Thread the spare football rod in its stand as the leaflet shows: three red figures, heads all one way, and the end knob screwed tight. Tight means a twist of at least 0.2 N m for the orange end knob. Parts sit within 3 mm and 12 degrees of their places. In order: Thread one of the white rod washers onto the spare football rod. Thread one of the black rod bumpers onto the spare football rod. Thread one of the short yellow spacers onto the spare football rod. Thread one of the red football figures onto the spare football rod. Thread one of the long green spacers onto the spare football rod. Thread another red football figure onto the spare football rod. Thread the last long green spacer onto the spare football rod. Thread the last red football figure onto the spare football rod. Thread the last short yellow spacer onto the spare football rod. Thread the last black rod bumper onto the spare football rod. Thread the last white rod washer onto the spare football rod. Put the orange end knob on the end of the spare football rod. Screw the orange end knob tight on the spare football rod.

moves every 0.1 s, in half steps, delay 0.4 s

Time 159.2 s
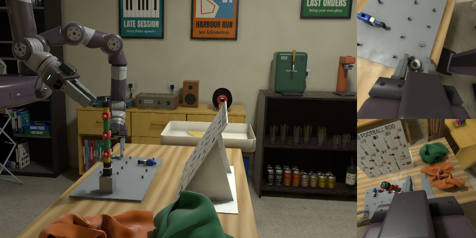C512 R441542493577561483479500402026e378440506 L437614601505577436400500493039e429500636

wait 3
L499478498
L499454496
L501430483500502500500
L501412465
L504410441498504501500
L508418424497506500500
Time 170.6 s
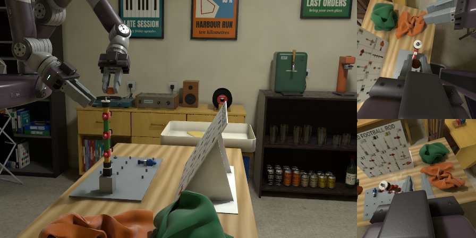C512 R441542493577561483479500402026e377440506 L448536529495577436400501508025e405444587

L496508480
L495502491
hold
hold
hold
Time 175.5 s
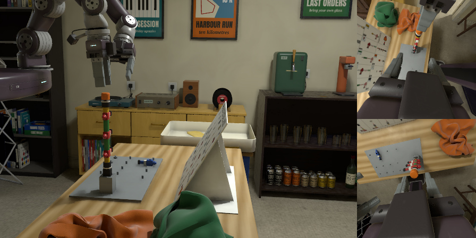C512 R445533516506600500489501401046e387431514 L450529546494577436401500510070e405436595

R498498501
hold
hold
hold
hold
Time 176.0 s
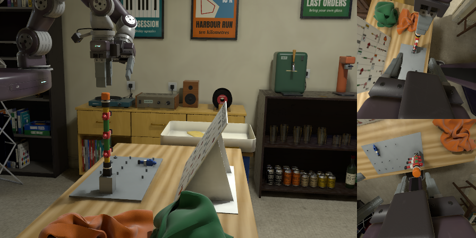C512 R445533517500600500489500401046e391433515 L449529546494577436401500510070e405436595

hold
L497498500
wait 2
R500510497500484500500 L497498500
R503520497499468498500
R502530499499462498500
R500534500500464500496
R497530500500464500500
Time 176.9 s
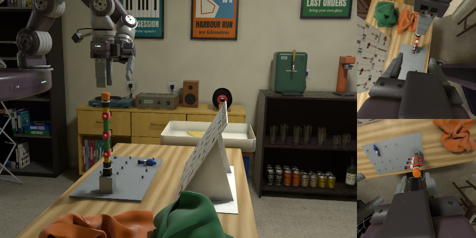C512 R445533517500600500489500401046e391433515 L450529546493577436401500510070e405436595

R497520500499458498494
R496510501500434500500
R498502501500408500500
R497498500499396498500
R497498500499392498500
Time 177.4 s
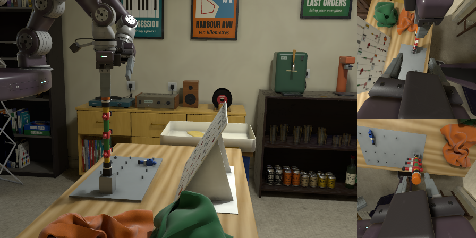C512 R446541517500600500522500402042e395436515 L450529546493577436401500510070e405436595

R498498501500392500500
R498498501500392500500
R497498500500392500500
R497498500499392498500
R497498500499394498500
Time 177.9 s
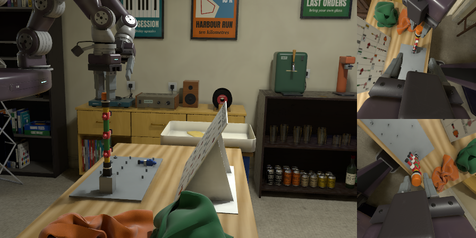C512 R446542517500600500587500451036e396437515 L449529546493577436401500510070e405436595

R497498500500400500500
R498498501500438500500
R498498501500480500500
hold
R497498500502500499484
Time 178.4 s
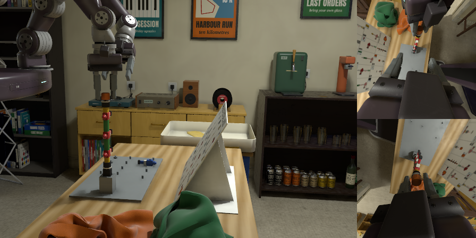C512 R446542517500600500588500548036e396437515 L449529546493577436401500510070e405436595

hold
hold
hold
R498498501500508500492
R498500501500544500500
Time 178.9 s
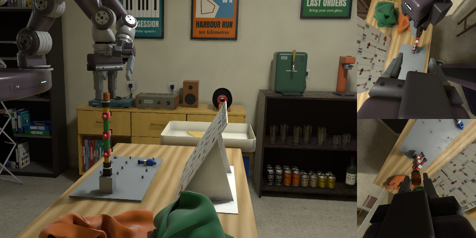C512 R446542517500600500571500570025e396437515 L449529546493577436401500510070e405436595

R497500500500582500500
R497500500500600500500
R497500500500604500500
R498500501500604500500
R498500501500604500500
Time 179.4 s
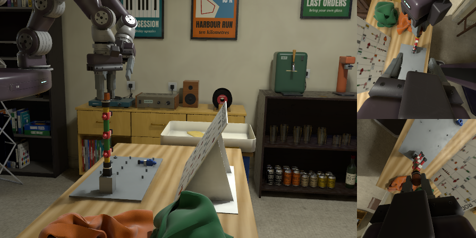C512 R446542517500600500580500560025e396437515 L449529546493577436401500510070e405436595

R498500501501604502500
R499500498503604500500
R497500500500604500500
R498500501500604500500
R498500501500604500500
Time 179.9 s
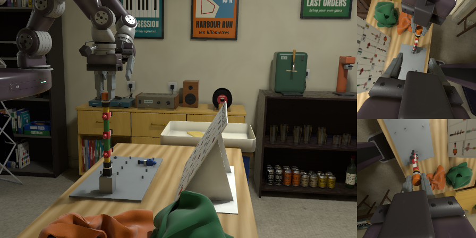C512 R446542517500600500595500468025e396437515 L449529546493577436401500510070e405436595

R497500500502604499500
R497500500502606499500
R499500498503606500500
R500500500503604500500
R498500501500602500500
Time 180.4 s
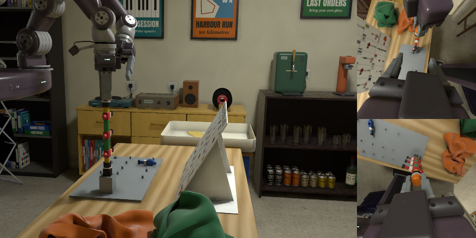C512 R446542517500600500526500403025e396437515 L449529546493577436401500510070e405436595

R498500501500604500500
R497500500502606499500
R497500500502604499500
R497500500502604499500
R498500501500604500500
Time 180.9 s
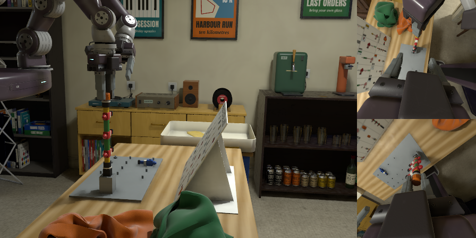C512 R446542517500600500434500425025e396437515 L449529546493577436401500510070e405436595

R498500501500604500500
R497500500502604499500
R497500500502596499500
R497500500500560500500
R498500501500522500500
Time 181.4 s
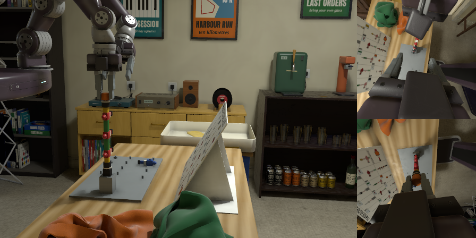C512 R446543517500600500401500514025e396437515 L449529546493577436401500510070e405436595

hold
hold
R497498500500498500514
R497498500500498500509
hold
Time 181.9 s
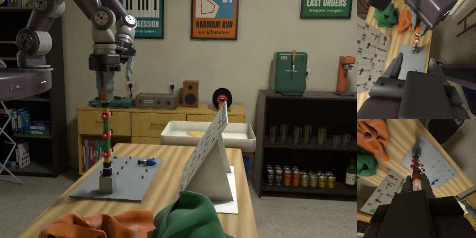C512 R446543517500600500431500572025e396437515 L449529546493577436401500510070e405436595

hold
R497498500500492500500
R497498500500456500500
R498500501499416498500
R498500501499396498500
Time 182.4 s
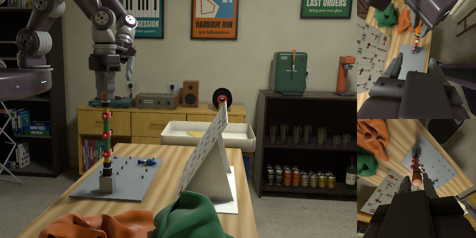C512 R446543517500600500430500572034e396437515 L449529546493577436401500510070e405436595

R497498500500392500500
R499498498500392500500
R499498498500392500500
R498498501500392500500
R498498501500392500500
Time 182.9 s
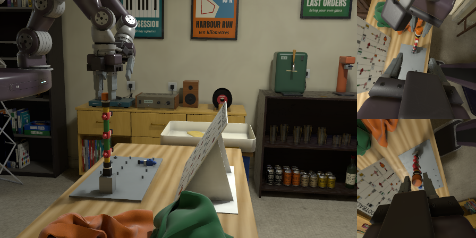C512 R446543517500600500404500527034e396437515 L449529546493577436401500510070e405436595

R498498501500394500500
R497498500500392500500
R497498500499392498500
R497498500499394498500
R498498501500394500500e508496501 Le502504499
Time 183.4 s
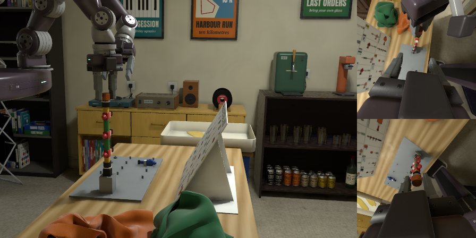C512 R446543517500600500427500432034e396438515 L449529546493577436401500510070e405436595

R498498501500392500500
R497500500500392500500
R497500500499392498500
R497498500499394498500
R496498501497394500500
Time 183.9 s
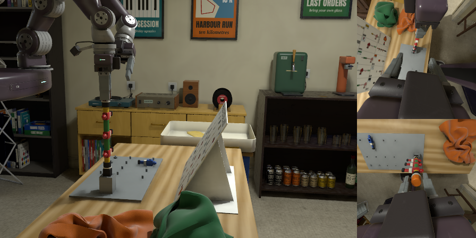C512 R446542517500600500519500402034e396437515 L449529546493577436401500510070e405436595

R497498500497392500500
R497498500500392500500
R497498500500394500500
R498498501500394500500
R498498501500394500500
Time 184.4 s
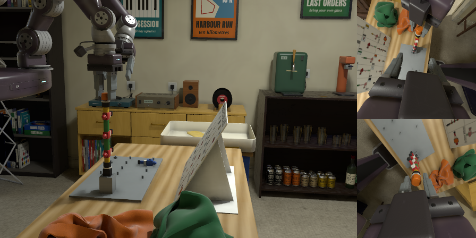C512 R446543517500600500593500464034e396437515 L449529546493577436401500510070e405436595

R498498501499392498500
R497498500500392497500
R497498500502400499500
R499498498500438500500
hold
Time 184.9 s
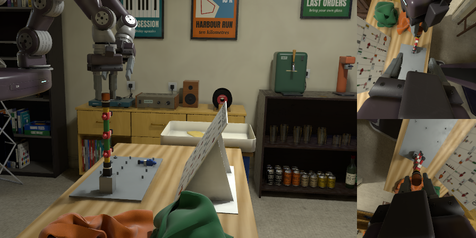C512 R446543517499600500580501560034e396437515 L449529546493577436401500510070e405436595

hold
R497498503500500500480
hold
hold
hold
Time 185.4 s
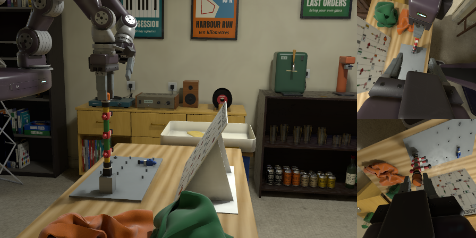C512 R446543517500600500524500597034e396437515 L449529546493577436401500510070e405436595

R497498500500508500500
R497498500500546500500
R497500500500588500500
R497498500500606500500
R497498500500608500500
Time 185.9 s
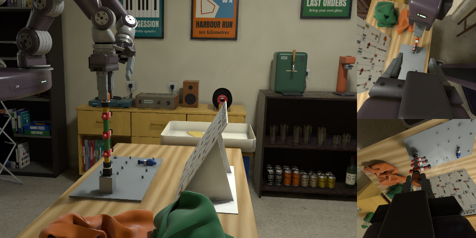C512 R446543517500600500523500597024e396437515 L449529546493577436401500510070e405436595

R498498501500610500500
R498498501500610500500
R498498501502610499500
R497500500502610499500
R498498501502610499500
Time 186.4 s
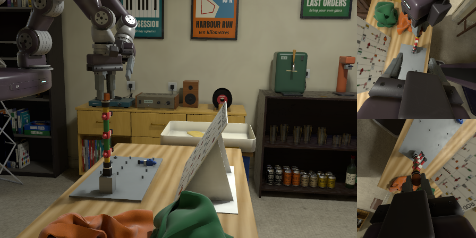C512 R446543517500600500583500555024e396437515 L449529546493577436401500510070e405436595

R500498500500610500500
R500498500500610500500
R498500501502610499500
R497500500502608499500
R497500500500608500500
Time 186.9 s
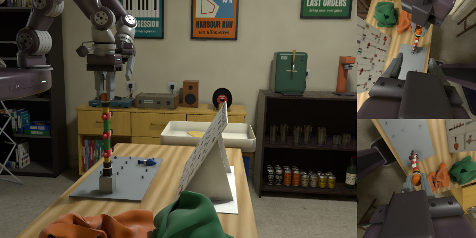C512 R446543517500600500590500456024e396437515 L449529546493577436401500510070e405436595

R498500501500610500500
R498498501500610500500
R497498500502610499500
R497500500502610499500
R497500500503610500500
